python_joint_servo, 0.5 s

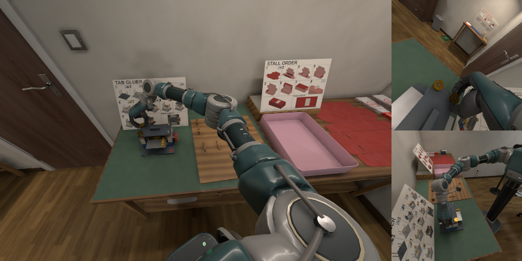R joints 79 24 -81 53 106 -61 -49, 692 -44 134, 1 0 -100, 34 94 1, 22, tips 15 28 125, 24 65 126, 6 65 126, -10 40 66, -22 39 60. Torso joints 699. Base. Head -30 47. Camera 124 -43 620, 59 -34 -73, -50 -86 0
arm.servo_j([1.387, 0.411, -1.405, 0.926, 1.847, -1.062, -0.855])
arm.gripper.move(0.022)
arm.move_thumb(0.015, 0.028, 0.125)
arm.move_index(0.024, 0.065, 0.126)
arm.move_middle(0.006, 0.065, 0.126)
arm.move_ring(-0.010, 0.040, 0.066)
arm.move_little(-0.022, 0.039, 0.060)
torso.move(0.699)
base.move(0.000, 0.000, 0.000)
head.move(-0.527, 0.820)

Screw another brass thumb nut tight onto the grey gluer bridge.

arm.servo_j([1.391, 0.467, -1.444, 1.053, 1.756, -0.950, -0.603])
arm.gripper.move(0.003)
arm.move_thumb(0.019, 0.061, 0.111)
arm.move_index(0.021, 0.049, 0.120)
arm.move_middle(0.005, 0.046, 0.118)
arm.move_ring(-0.010, 0.040, 0.063)
arm.move_little(-0.021, 0.039, 0.057)
